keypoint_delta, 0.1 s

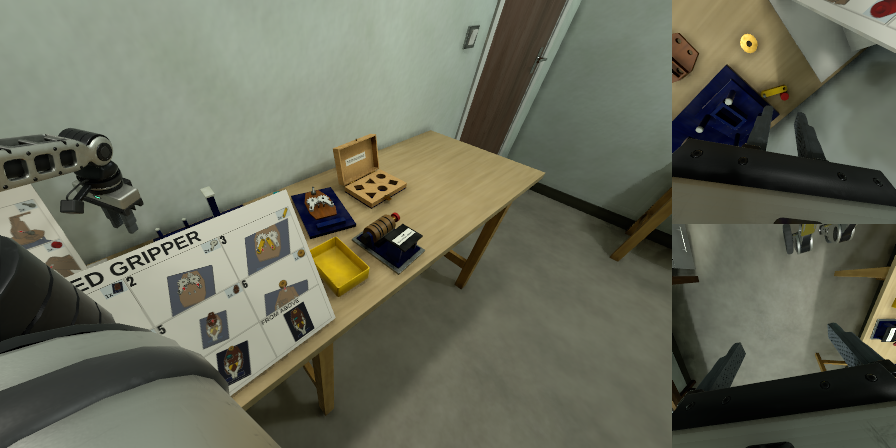R 392 74 -35, 0 100 0, -82 0 57, 110. L -512 418 467, -22 97 5, -94 -22 25, 30. Base. Head 34 42. Camera 540, 0 66 75, 100 0 0

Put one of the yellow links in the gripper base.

R500500500 L497510513507504461510499501 B500500500 E500499
